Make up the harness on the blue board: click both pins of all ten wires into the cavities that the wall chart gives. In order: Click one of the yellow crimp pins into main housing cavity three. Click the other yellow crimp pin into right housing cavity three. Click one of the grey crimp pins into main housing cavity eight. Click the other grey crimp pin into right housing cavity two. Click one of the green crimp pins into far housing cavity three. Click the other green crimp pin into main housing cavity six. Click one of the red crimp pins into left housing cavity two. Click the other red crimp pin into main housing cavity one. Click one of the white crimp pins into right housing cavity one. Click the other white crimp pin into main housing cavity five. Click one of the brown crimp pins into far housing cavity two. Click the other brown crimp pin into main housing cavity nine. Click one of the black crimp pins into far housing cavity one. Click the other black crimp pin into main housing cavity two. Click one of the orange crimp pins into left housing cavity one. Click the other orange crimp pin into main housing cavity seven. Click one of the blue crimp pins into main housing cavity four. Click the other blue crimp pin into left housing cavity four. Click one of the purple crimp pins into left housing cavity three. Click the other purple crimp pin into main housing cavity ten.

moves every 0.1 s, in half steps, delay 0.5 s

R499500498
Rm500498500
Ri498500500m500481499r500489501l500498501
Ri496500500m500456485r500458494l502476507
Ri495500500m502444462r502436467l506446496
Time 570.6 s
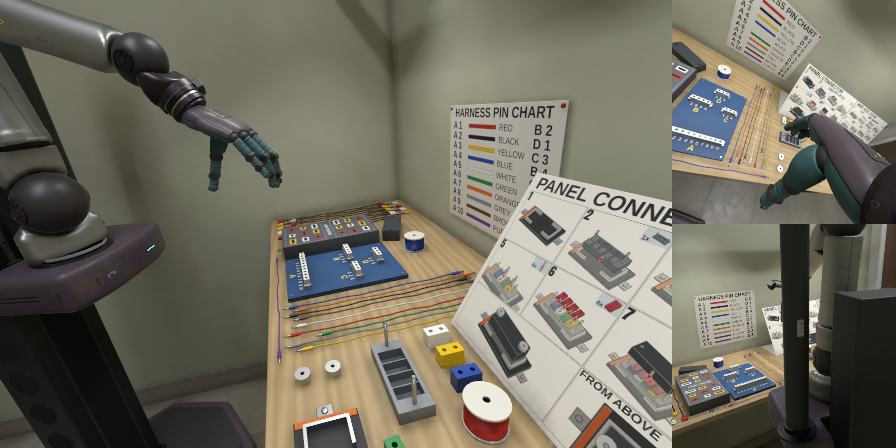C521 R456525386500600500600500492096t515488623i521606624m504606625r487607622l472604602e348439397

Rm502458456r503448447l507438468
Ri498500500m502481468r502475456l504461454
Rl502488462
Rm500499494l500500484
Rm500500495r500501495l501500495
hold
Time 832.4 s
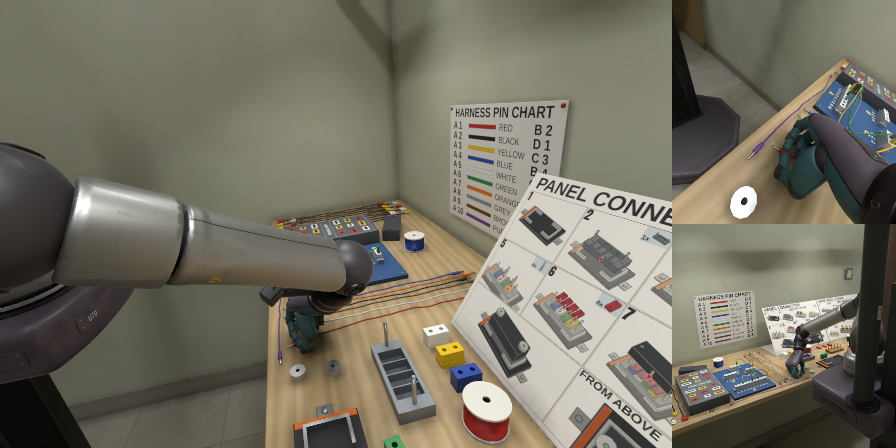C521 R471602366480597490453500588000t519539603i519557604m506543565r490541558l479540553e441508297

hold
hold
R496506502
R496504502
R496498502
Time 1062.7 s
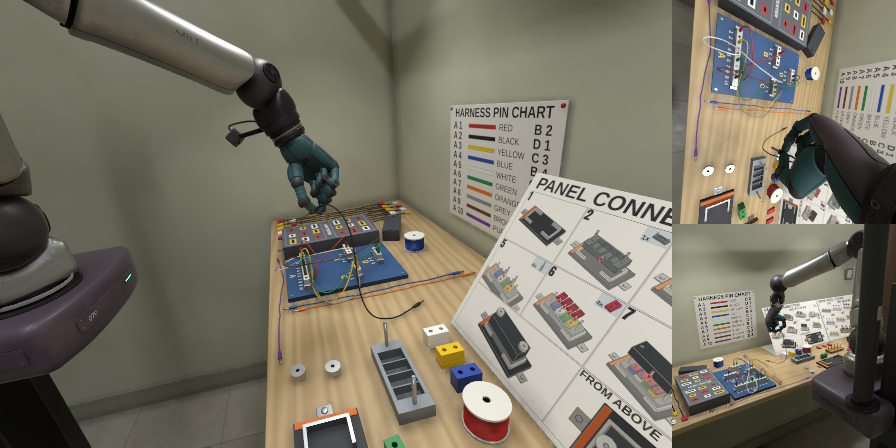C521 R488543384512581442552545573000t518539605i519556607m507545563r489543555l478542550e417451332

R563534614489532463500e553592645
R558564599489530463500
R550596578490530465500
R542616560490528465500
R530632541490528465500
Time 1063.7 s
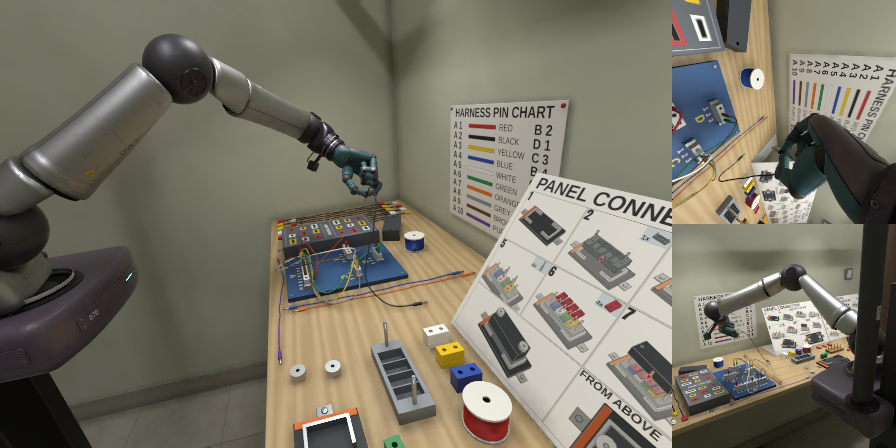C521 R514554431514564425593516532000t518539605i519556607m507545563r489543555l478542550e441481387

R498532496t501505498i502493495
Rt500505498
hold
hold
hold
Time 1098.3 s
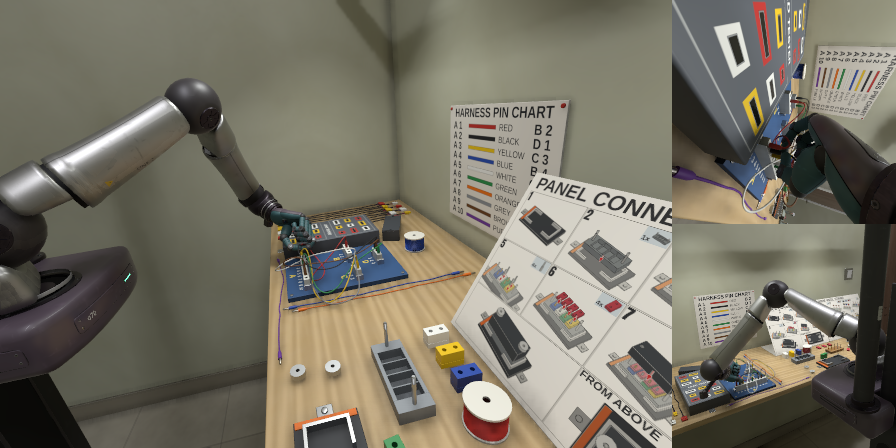C521 R467586437514562423598499518000t516541605i521550607m507544566r490542558l479541553e434491406

hold
Rt506507497i502491494r500500499
R495506498
R494498496t506509497i502490494m500501499l500500499
R494492496t506507498i502492495m500501500
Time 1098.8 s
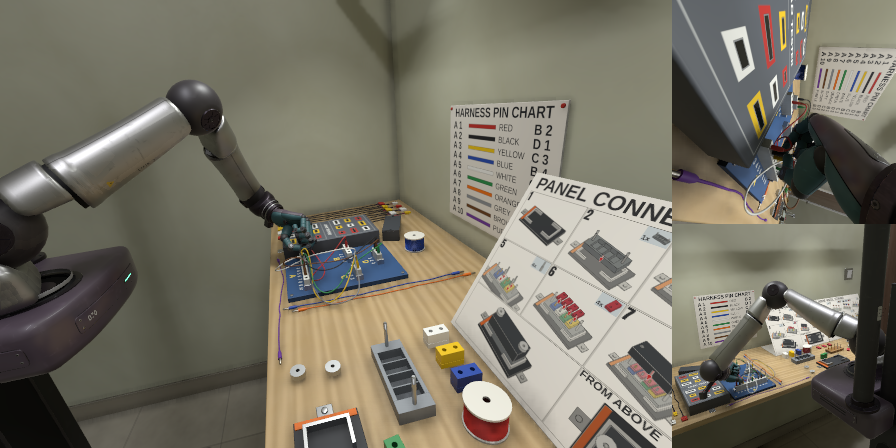C521 R467587437514562423598500518000t512541604i519551608m507543568r490541561l479540555e434492406

Rt505501500i500499498m500500502r500500502l500500502
Rt504493502i499508500m500498504r500499505l500500502
Rt504490503i499511501m499499504
R497498499t503490503i498511501m499499503r500499503l500500502
Rt501494500i499505500m500500502r500500502
Rt500499499m500501502
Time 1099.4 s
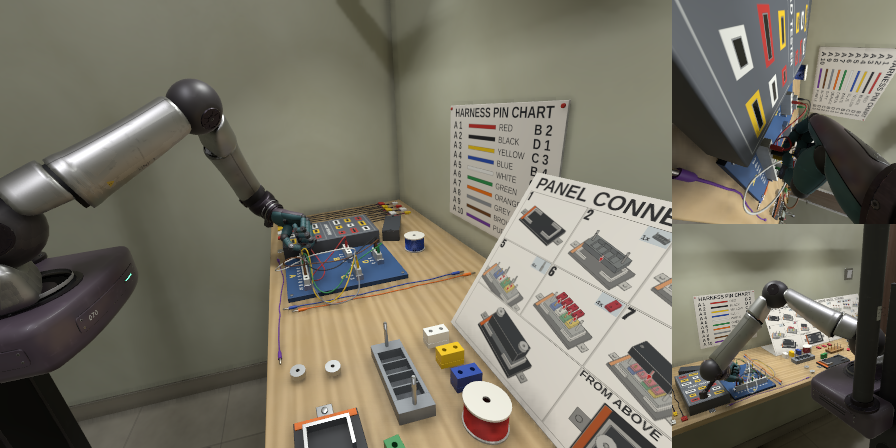C521 R467587437514562423598500518000t513542605i519551607m507544568r490541560l479540555e434491405

Ri500499500l500500501
R498496501
R498494505l500499501
R497488512
R494480520
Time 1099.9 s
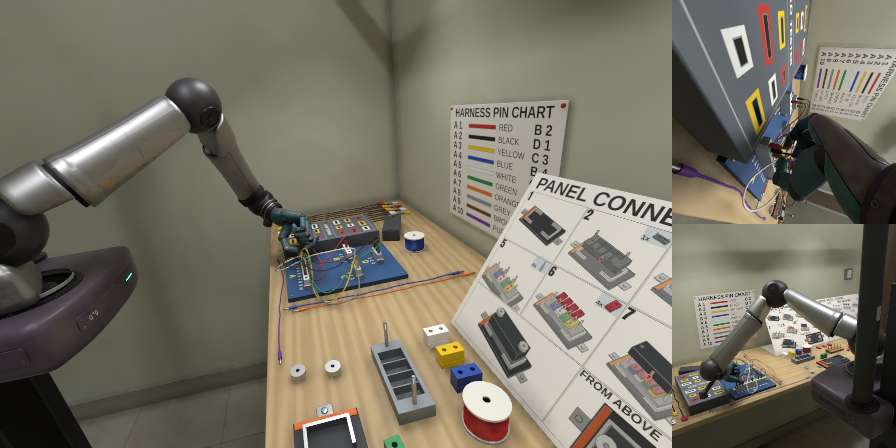C521 R467586437514562423598500518005t518532607i518562608m506542573r490540565l478540558e433491406

R493458528
R492426530l501500501e484474499
R494412516503494505500t499488500i499512499e491452476
R499422489508486516500t497482506i497523508
R503442459512476525500t496480512i497523513
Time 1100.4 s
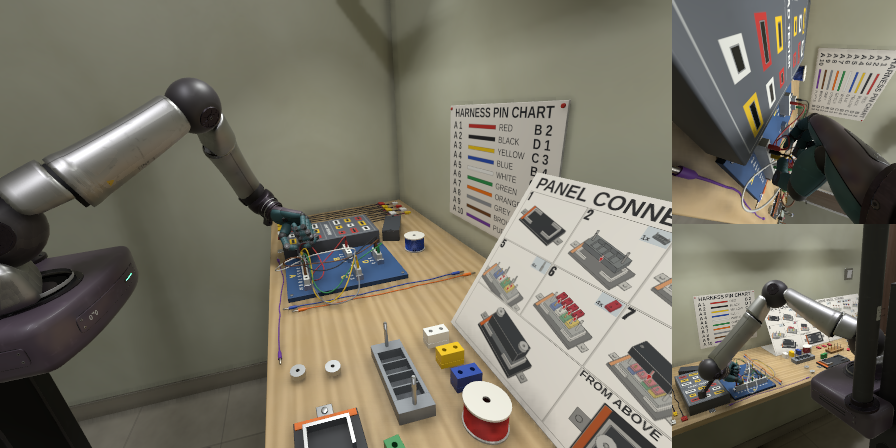C521 R466585438514562423598500518005t518532606i518562608m506543574r490540566l478539559e433490406

R505462440515472531500t497484512
R505476431515470531500t499490508i500505505
R506488429515468531500
R506496429515468531500e510446385
R506500429513468532500t501499500
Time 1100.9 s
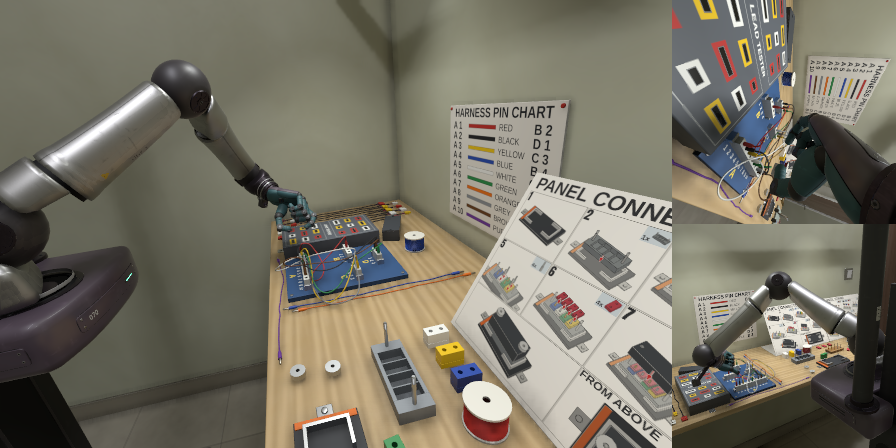C521 R466572442515564425597504523026t516520610i516578613m506543574r490540566l479539560e431483403

R506504429513468532500
R504506429513468532500
R504506429515466531500
R504506429515466531500e495482387
R505506431515466531500
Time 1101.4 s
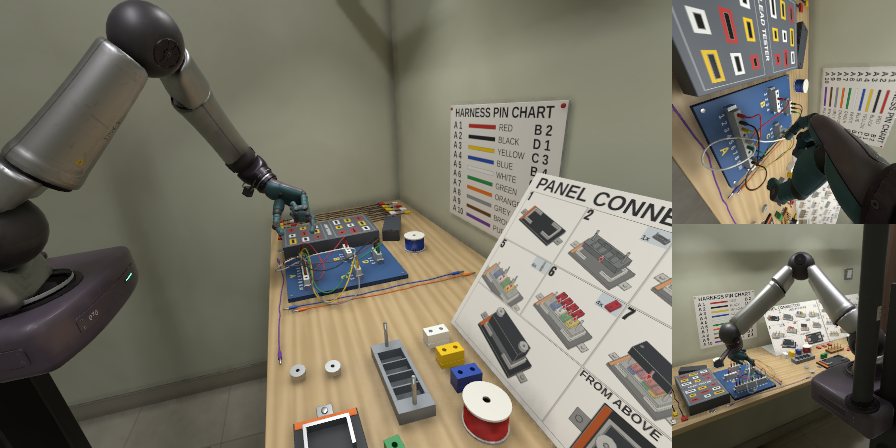C521 R467568428515574435587522545044t514507621i515587621m506543574r490540566l479539560e433468380

R506506433515468531500
R504506434515468531500
R504508434515468531500
R505510436515466531500
R506512437516466530500e518560379
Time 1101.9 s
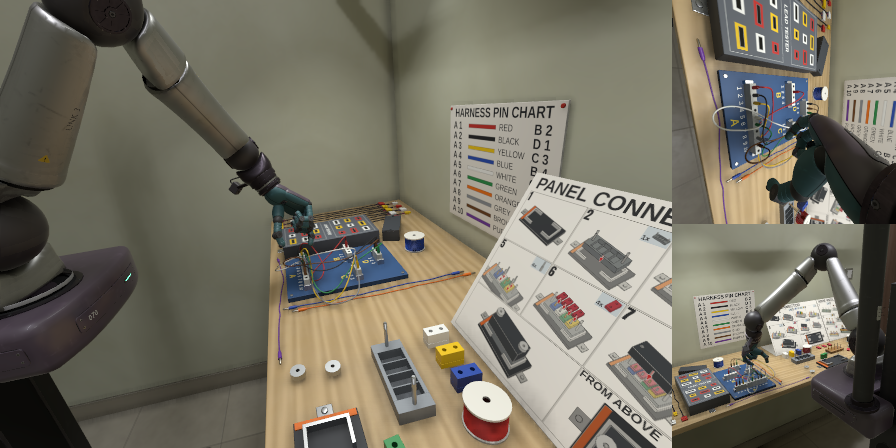C521 R469570414512583445567534566044t515506620i515587621m506543574r490540566l479539560e433461357

R507516439516466530500e522576379
R506522442516468530500e524590382
R504528447518468529500e524598396
R504536452518468529500
R502540457518468529500
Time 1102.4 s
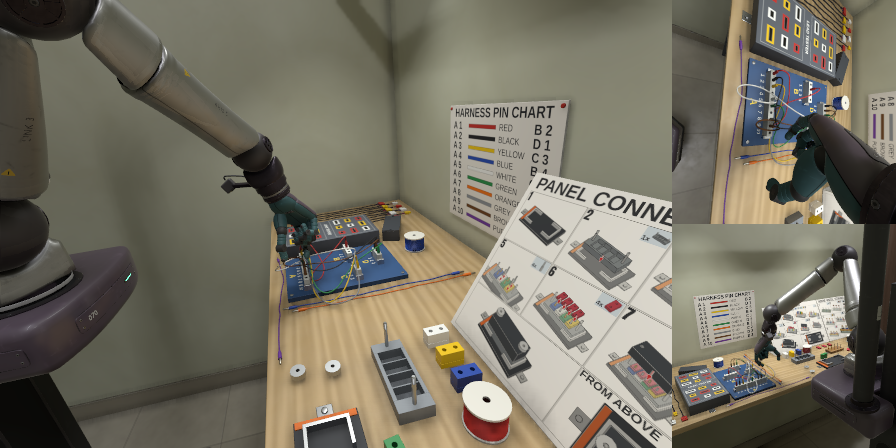C521 R470572402505590456541539583044t515506620i515587621m506543574r490540566l479539560e433463335

R502544462519468531500
R502548466518468529500
R503556465517472527500
R502550471514478520500
R500534480509486514500
